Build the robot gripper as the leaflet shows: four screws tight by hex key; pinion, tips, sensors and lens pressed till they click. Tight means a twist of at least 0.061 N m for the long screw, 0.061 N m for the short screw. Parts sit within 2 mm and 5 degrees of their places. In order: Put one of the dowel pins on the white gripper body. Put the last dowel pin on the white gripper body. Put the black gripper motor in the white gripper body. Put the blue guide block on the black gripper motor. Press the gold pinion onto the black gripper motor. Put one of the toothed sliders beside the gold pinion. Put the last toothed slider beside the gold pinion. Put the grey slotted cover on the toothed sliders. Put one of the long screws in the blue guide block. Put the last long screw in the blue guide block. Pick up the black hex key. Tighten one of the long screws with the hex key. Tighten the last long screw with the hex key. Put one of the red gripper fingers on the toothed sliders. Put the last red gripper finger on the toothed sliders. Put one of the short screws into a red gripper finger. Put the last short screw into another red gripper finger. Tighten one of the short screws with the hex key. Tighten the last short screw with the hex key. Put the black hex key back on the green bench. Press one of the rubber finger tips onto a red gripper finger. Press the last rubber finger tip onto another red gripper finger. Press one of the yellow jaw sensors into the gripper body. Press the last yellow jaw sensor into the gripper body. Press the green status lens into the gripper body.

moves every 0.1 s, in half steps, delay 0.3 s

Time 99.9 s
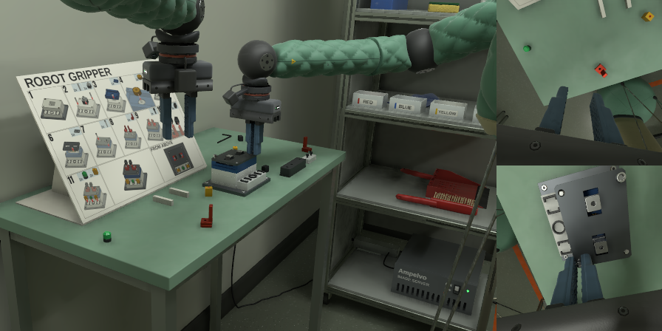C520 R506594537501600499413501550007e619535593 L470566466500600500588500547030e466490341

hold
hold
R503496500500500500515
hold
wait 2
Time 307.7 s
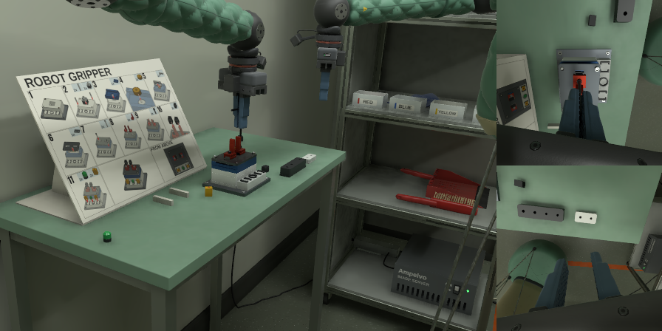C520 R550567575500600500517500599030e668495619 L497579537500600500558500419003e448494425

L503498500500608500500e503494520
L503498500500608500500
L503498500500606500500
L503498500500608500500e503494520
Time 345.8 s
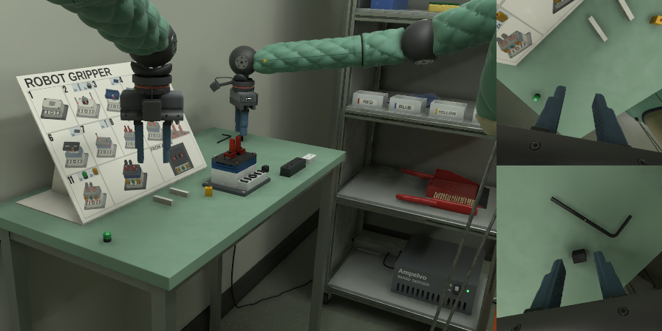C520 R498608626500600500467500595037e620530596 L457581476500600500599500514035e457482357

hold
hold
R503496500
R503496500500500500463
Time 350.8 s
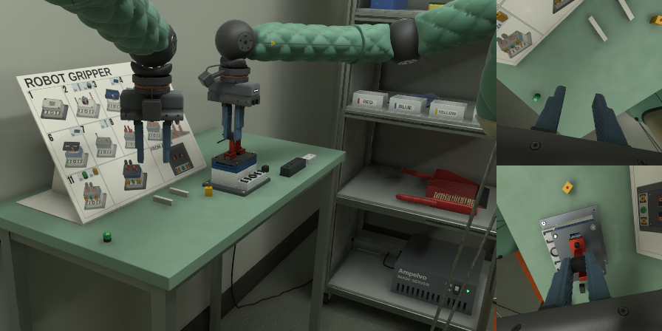C520 R493585530500600500414500551017e605529588 L457581476500600500599500514035e457483357

hold
R504498498
hold
hold
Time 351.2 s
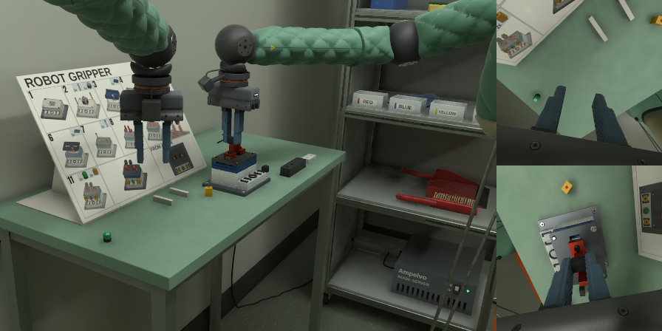C520 R493586530500600500414500551017e606530588 L457581476500600500599500514035e457483357

R503506500
R503512500
R503516500
R503520500
R503522500
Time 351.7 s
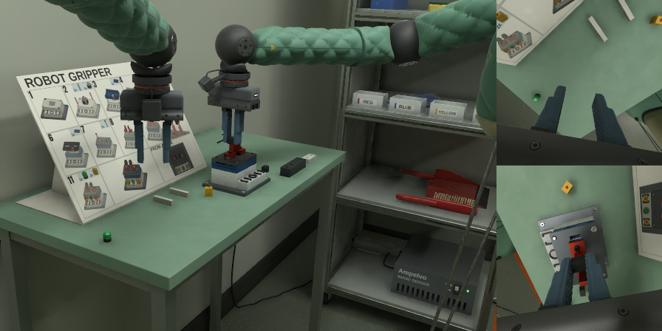C520 R493586530500600500414500551017e606530588 L457581476500600500599500514035e457483357

R503518500
R503512500
R503504500
R503500500
R504498498
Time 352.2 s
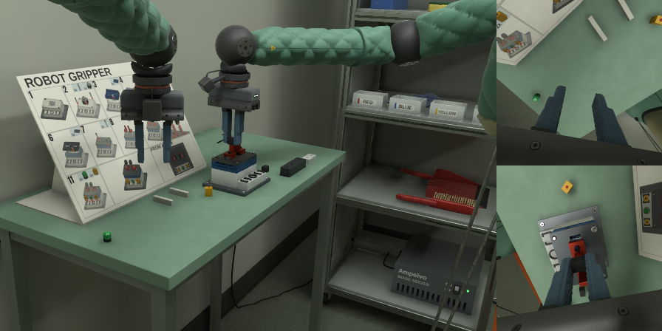C520 R493586530500600500414500551017e605530588 L457581476500600500599500514035e457483358

R504496498
hold
hold
hold
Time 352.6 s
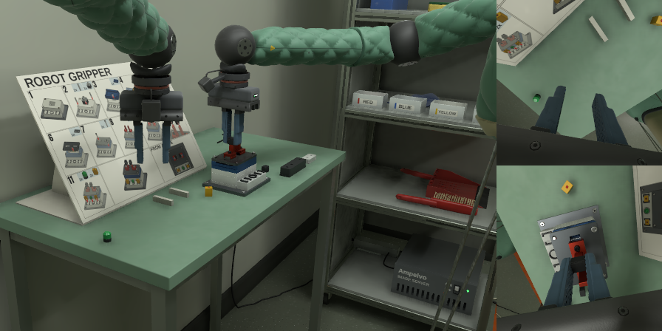C520 R493586530500600500414500551017e606530588 L456582476500600500599500514035e457483357

R503496500500500500520
hold
hold
hold
R503498500
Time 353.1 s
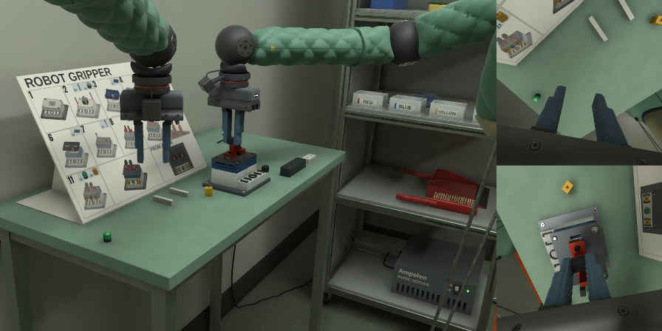C520 R493586530500600500414500551035e606530588 L457581476500600500599500514035e457483357

hold
R503492500
R503482500
R503474500
R503466500
R511464508499508502500
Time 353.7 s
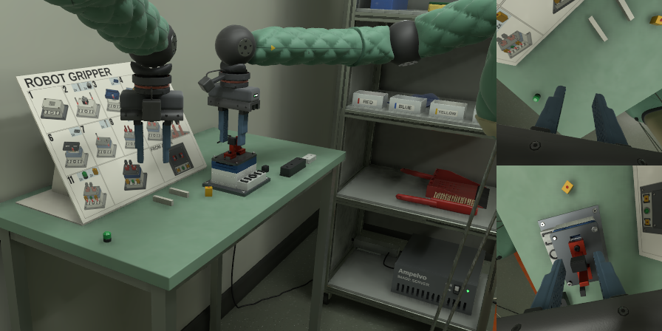C520 R493585530500600500414500551037e605529588 L457581476500600500599500514035e457483357

R524464525499526502500e517502510
R539472544500546500500e535514516
R553484557500564500500
R558498563500578500500
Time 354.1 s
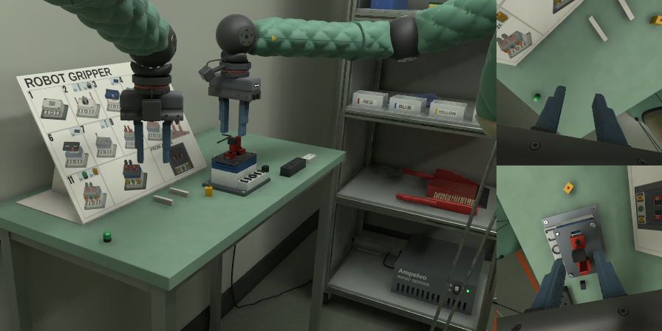C520 R495578532500600499419500559037e608527591 L457581476500600500599500514035e457483357

R556508562500586500500
R548524553500586500500
R541542545501586498500
R533556532501584498500
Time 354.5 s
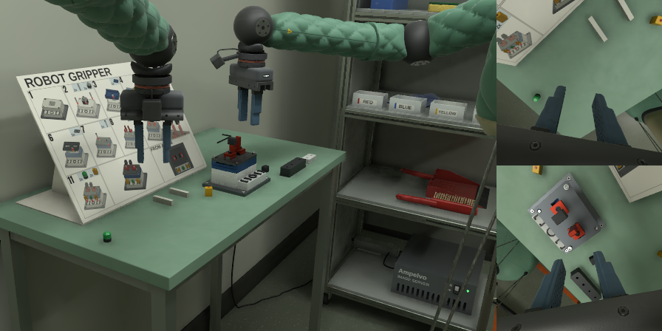C520 R506577545499600500462500593037e622532596 L457581476500600500599500514035e457482357

R523564522500578500500
R516570515500568500500
R510564510500554500500e512554471
R506552505500538500500
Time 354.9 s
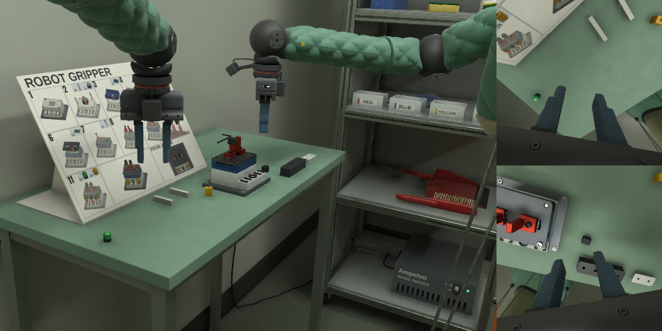C520 R512587553500600500517500598037e632543595 L457581476500600500599500514035e457483357

R504538501500522500500
R503522500502510501500
hold
R503500500
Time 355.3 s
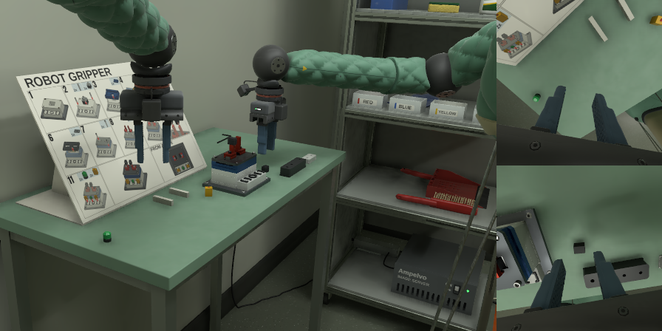C520 R514601555500600499552500585037e635552591 L457581476500600500599500514035e457482357

R503498500500500500500
hold
hold
hold
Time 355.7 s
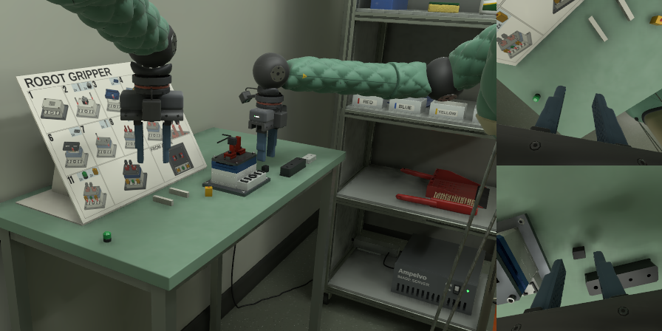C520 R514603555500600500554500584037e636553591 L457581476500600500599500514035e457482357

R502506501500504500500
R502516501500508500500
R501524498
R501528498
R503524500
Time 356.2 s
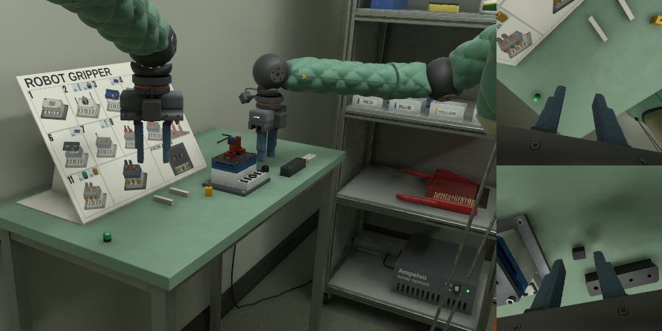C520 R514604555500600500556500583037e636554590 L457581476500600500599500514035e457482357

R503516500500502500500
R503506500
hold
hold
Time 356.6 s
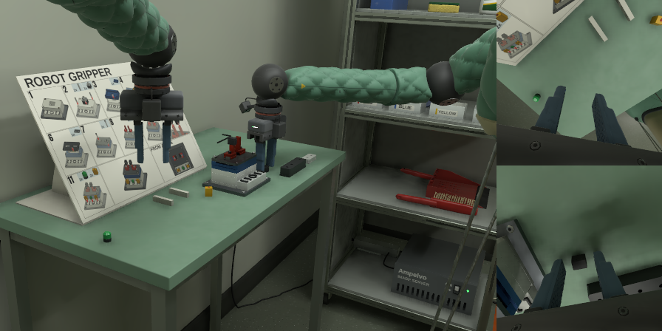C520 R514610555500600500557500582037e636556589 L457581476500600500599500514035e457482357

R503498500500500503463
hold
R503496500500500500500
hold
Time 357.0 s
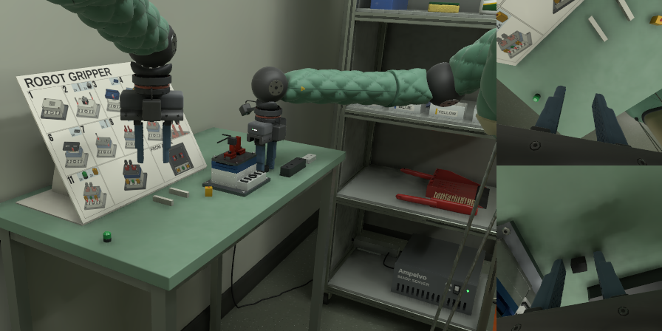C520 R514611555499600500557500582035e636556589 L457581476500600500599500514035e457482357

hold
hold
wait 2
R501480498500492500500
R501462498500482500500
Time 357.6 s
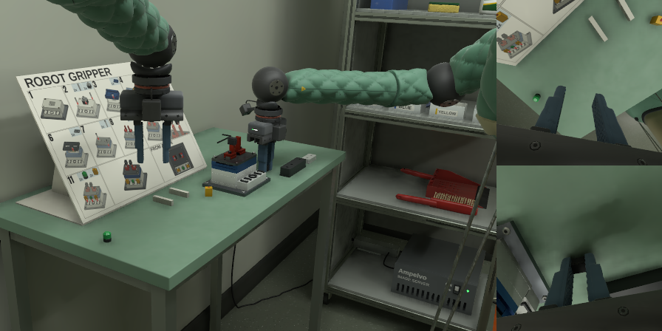C520 R514611555500600500557500582016e636556589 L457581476500600500599500514035e457482357

R501442498500466500500
R501430498500448500500
R498420493500432500500
R494418491500422500500
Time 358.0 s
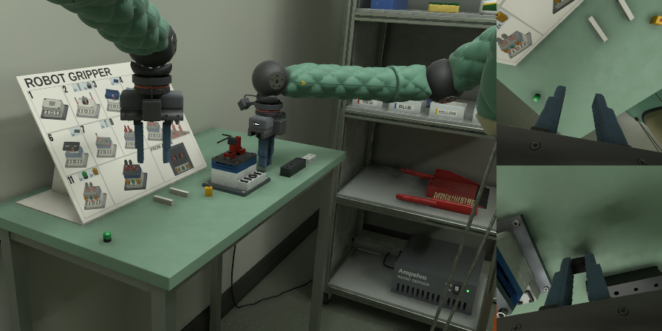C520 R514604554500600500546500589016e635552591 L457581476500600500599500514035e457482357

R489422484500418500500
R483428480500416500500
R474440471500416500500e447452501
R465452459500418500500e440462490
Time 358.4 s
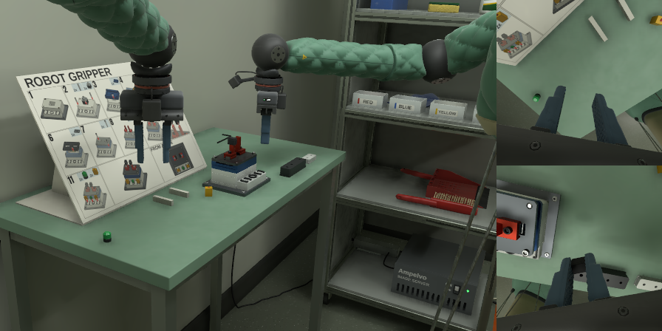C520 R512587552500600500491500600016e630538597 L457581476500600500599500514035e457482357

R460472450500424500500
R455488449500432500500
R459500452499446502500
R465506459499458502500
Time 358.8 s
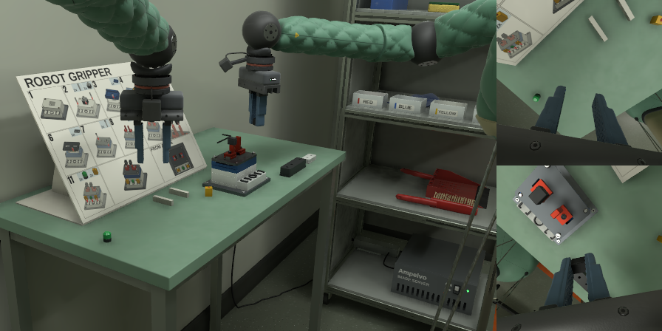C520 R504578544500600500435500576016e619528597 L457581476500600500599500514035e457483357

R479510474500474500500
R493514490500488500500
R501510496
hold
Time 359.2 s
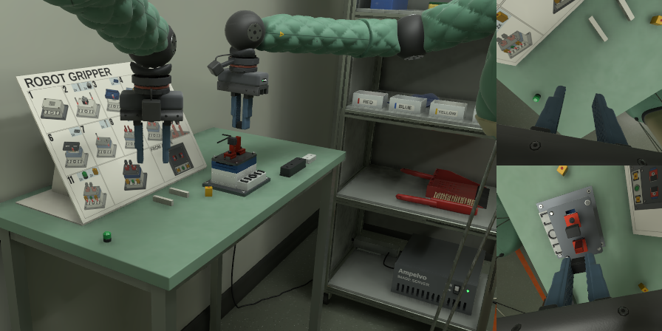C520 R496580535500600500413500550016e610526592 L457582476500600500599500514035e457483357

hold
hold
hold
hold
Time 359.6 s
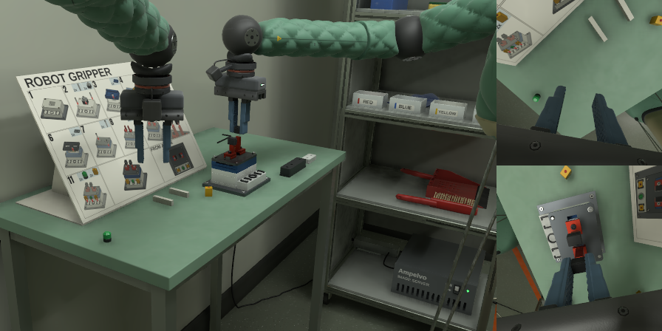C520 R496581535500600500413500550017e610527592 L457581476500600500599500514035e457483357

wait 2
R503500502
R502502501
R503506500
R504506498
R503508500
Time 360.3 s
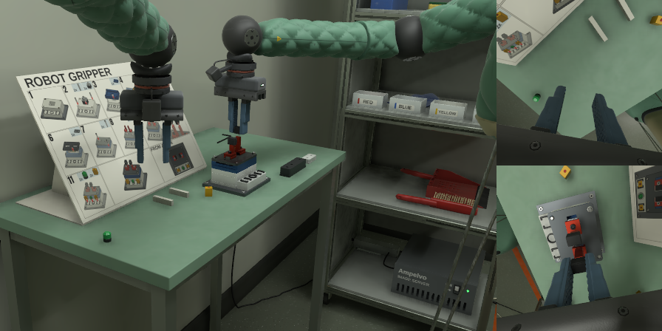C520 R496582535500600500413500550017e610527592 L457581476500600500599500514035e457483357

R503508500
R503508500
R503510500
R503510500
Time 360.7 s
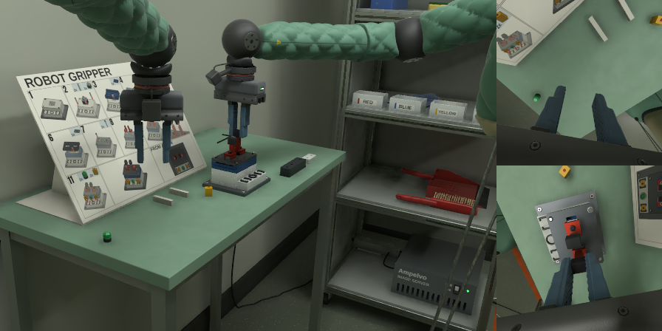C520 R496584535500600500413500550017e610528592 L457581476500600500599500514035e457483357

R503504500
hold
hold
R503498500
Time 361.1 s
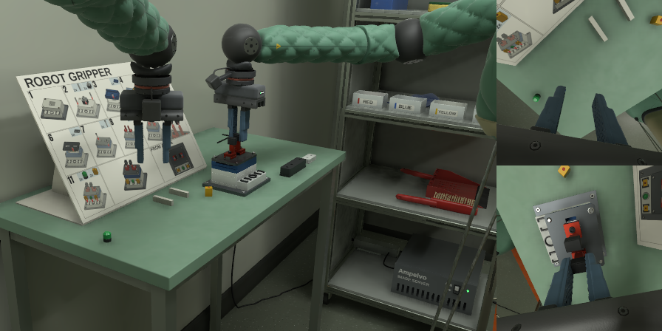C520 R496586535500600500413500550017e610529591 L457582476500600500599500514035e457483357

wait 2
R503504500
R503510500
R503516500
R503520500
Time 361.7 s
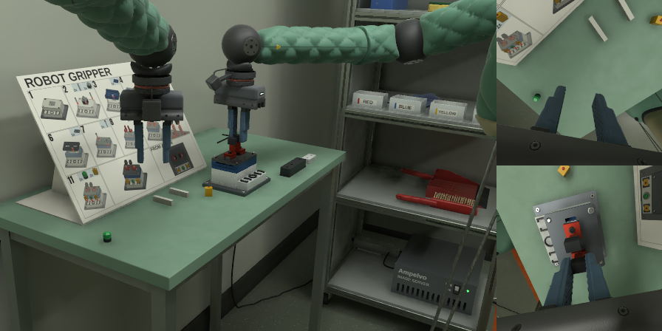C520 R496586535500600500413500550017e610529591 L457581476500600500599500514035e457483357

hold
R503518500
R503510500
R503502500
